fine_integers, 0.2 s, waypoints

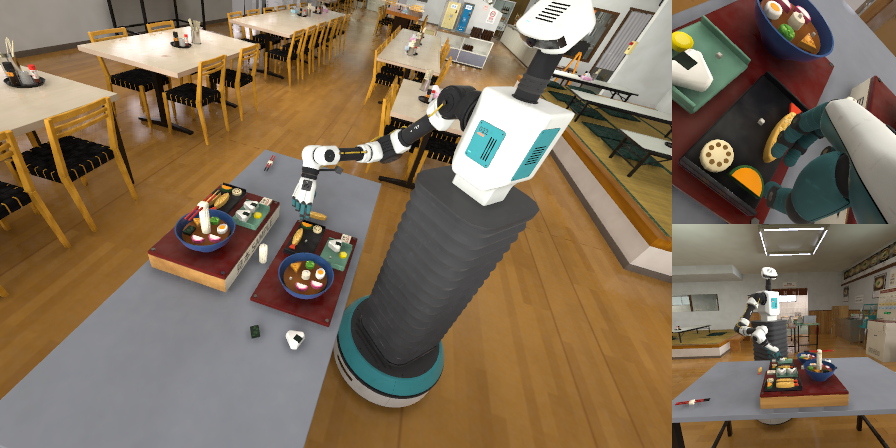R 406 -343 853, -1 -1 -100, 63 78 -1, 23, tips 15 28 124, 24 66 125, 6 66 125, -10 40 65, -21 39 59. Base. Camera 888 451 1602, -48 -60 -64, -85 50 17
40577,-34264,85313,-10384,-29532,150,2284,1515,2825,12382,2352,6640,12507,613,6577,12467,-995,4006,6502,-2099,3893,5885,0,0,0

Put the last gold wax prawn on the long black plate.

36540,-41170,83313,-11251,-29277,143,2603,1513,2629,12475,2349,6727,12600,612,6768,12554,-996,4006,6601,-2157,3936,5915,-21,-8,5
